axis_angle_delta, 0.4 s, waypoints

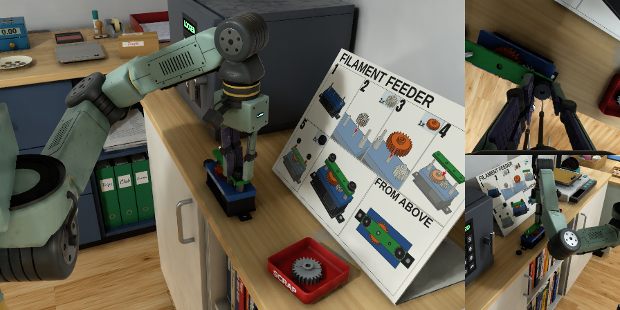R 584 118 961, 0 1 -100, 50 -87 -1, 24. Base. Camera 340 -564 1405, 27 82 -50, 95 -32 0

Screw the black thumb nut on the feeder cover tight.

rotation: 0.00 0.00 -1.00 34.3; gripper: 0.0
base: 0.0 0.0 0.0
